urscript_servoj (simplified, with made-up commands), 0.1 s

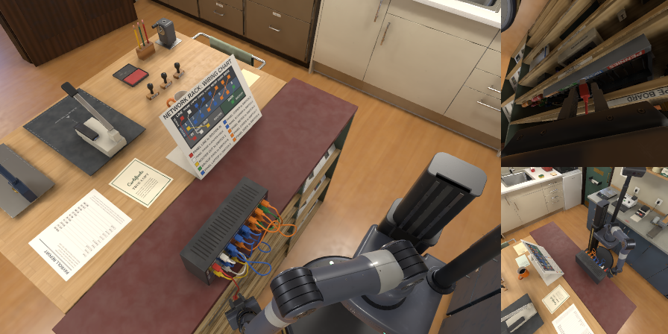R joints 35 72 87 106 -45 -36, 338 -377 721, -34 -60 -73, 90 -42 -7, 28. Torso joints 512. Base. Camera 574 -153 2005, -47 -33 -82, -58 82 0
servoj([0.6067, 1.2560, 1.5223, 1.8552, -0.7890, -0.6225])
rq_move(191)
set_torso([0.512])
set_base([0.000, 0.000, 0.0000])

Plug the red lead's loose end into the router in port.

servoj([0.6086, 1.2578, 1.5199, 1.8549, -0.7889, -0.6247])
rq_move(255)
set_base([0.000, 0.000, 0.0001])
